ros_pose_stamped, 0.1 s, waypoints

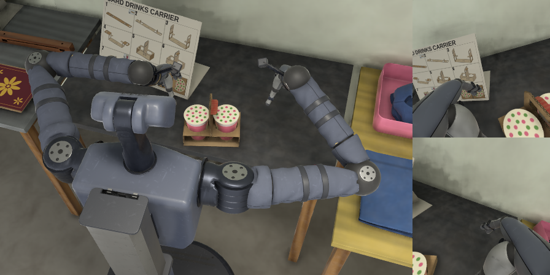R 506 -279 1025, 6 34 -94, 99 -17 0, 96, tips 15 -12 123, 24 106 124, 6 106 126, -10 40 66, -21 39 59. L 465 41 1006, 4 -30 -95, -99 -17 1, 96, tips 15 12 123, 24 -106 124, 7 -107 126, -10 -40 66, -21 -39 59. Base. Camera -484 -321 2104, 57 16 -81, 21 -98 -4
right_pose: {position: {x: 0.5059, y: -0.2790, z: 1.0251}, orientation: {x: -0.752, y: -0.635, z: -0.134, w: 0.114}}
right_gripper: {position: 0.0960}
right_thumb: {thumb_x: 0.0146, thumb_y: -0.0125, thumb_z: 0.1228}
right_index: {index_x: 0.0242, index_y: 0.1056, index_z: 0.1244}
right_middle: {middle_x: 0.0061, middle_y: 0.1060, middle_z: 0.1257}
right_ring: {ring_x: -0.0099, ring_y: 0.0398, ring_z: 0.0659}
right_little: {little_x: -0.0212, little_y: 0.0388, little_z: 0.0595}
left_pose: {position: {x: 0.4650, y: 0.0409, z: 1.0057}, orientation: {x: 0.755, y: -0.638, z: 0.114, w: 0.102}}
left_gripper: {position: 0.0960}
left_thumb: {thumb_x: 0.0148, thumb_y: 0.0120, thumb_z: 0.1229}
left_index: {index_x: 0.0236, index_y: -0.1063, index_z: 0.1241}
left_middle: {middle_x: 0.0066, middle_y: -0.1066, middle_z: 0.1256}
left_ring: {ring_x: -0.0100, ring_y: -0.0399, ring_z: 0.0661}
left_little: {little_x: -0.0211, little_y: -0.0394, little_z: 0.0594}
base: {forward: 0.0000, left: 0.0000, turn_left: 0.000}

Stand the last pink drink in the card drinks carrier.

right_pose: {position: {x: 0.5058, y: -0.2780, z: 1.0255}, orientation: {x: -0.749, y: -0.641, z: -0.131, w: 0.109}}
right_thumb: {thumb_x: 0.0147, thumb_y: -0.0126, thumb_z: 0.1233}
right_index: {index_x: 0.0242, index_y: 0.1056, index_z: 0.1245}
right_middle: {middle_x: 0.0060, middle_y: 0.1061, middle_z: 0.1257}
right_ring: {ring_x: -0.0100, ring_y: 0.0399, ring_z: 0.0661}
right_little: {little_x: -0.0210, little_y: 0.0394, little_z: 0.0588}
left_pose: {position: {x: 0.4941, y: 0.1080, z: 1.0242}, orientation: {x: 0.751, y: -0.645, z: 0.103, w: 0.095}}
left_gripper: {position: 0.0953}
left_thumb: {thumb_x: 0.0148, thumb_y: 0.0122, thumb_z: 0.1235}
left_index: {index_x: 0.0231, index_y: -0.1077, index_z: 0.1237}
left_ring: {ring_x: -0.0100, ring_y: -0.0398, ring_z: 0.0661}
left_little: {little_x: -0.0210, little_y: -0.0396, little_z: 0.0590}
